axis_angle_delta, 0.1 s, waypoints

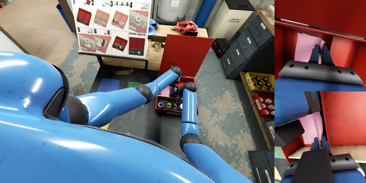R 583 -34 36, 16 30 -94, 28 -93 -24, 14. L 688 2 37, 29 -5 -96, 30 -94 14, 15. Base. Head 26 60. Camera 90 30 825, 45 22 -87, 44 -90 0

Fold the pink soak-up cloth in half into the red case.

right position: 0.1 -0.2 0.1; rotation: -0.18 0.34 -0.92 0.1; gripper: 1.5
left position: 0.1 -0.1 0.1; rotation: -0.44 -0.86 -0.25 0.3; gripper: 1.3
base: 0.0 0.0 0.0
head: -0.1 0.0
